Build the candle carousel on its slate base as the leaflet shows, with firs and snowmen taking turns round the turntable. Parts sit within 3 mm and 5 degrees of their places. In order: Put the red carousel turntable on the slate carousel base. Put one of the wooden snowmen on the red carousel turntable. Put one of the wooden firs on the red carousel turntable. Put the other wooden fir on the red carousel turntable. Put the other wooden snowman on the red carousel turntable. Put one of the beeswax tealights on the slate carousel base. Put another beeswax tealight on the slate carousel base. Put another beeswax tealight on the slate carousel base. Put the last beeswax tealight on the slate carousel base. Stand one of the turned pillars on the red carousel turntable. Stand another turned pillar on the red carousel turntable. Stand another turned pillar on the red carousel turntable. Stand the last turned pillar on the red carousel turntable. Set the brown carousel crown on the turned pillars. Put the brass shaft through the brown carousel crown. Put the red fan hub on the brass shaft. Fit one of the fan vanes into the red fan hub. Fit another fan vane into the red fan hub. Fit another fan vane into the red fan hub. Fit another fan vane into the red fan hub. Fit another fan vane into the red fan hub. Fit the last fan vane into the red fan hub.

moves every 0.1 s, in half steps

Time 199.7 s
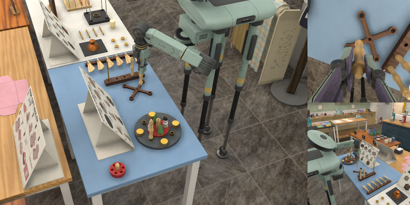C544 R491812632500600500427499568018e569782606

R558498434499478498500e584488527
R556498435499480498500e576488529
R558498434500478500500e567502523
R556500435500478500500e557516518
R556500435499478498500e558500527
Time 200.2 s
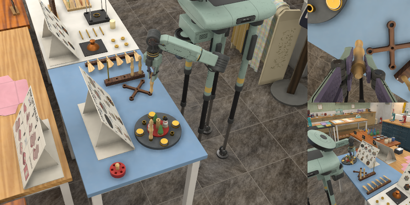C544 R505812615499600501415499553018e588783612

R558500434499480498500e557484537
R558498434499478498500e553488535
R558500434500478500500e542506525
R555500431498480501500e535512518
R553500428499480498500
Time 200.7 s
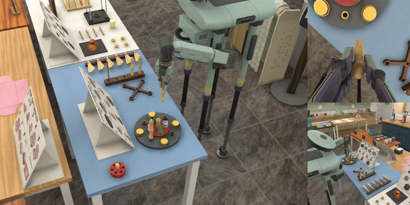C544 R518812599499600501407499537018e601783619

R548500426499480498500
R538502423499480498500e510490512
R535502418497478499500e504486509
R531500418497478499500e494492502
R526500422498480501500e487500492
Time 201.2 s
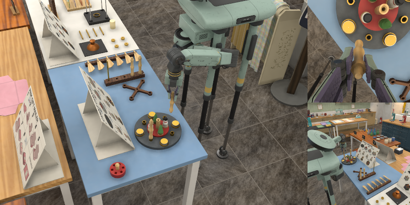C544 R530812577500600501401500517018e603782620

R524500420498482501500
R523502421497482499500
R513506428499484498500e472488487
R497508433499486498500e464486485
R483510444497488499500
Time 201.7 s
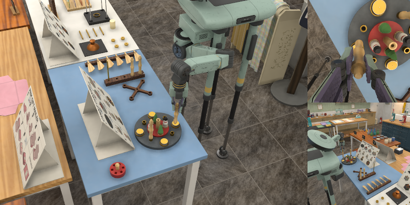C544 R533813559500600501400500504018e596781617

R475512454497490499500
R478516469
R485520481498498501500
R492520491
R496516498
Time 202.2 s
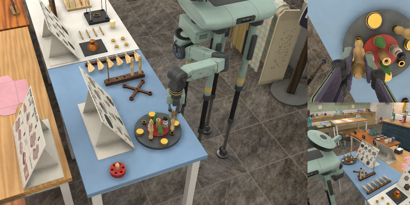C544 R529818552500600500400500499018e591783613

R498514501
R500510500
R500506500
hold
hold
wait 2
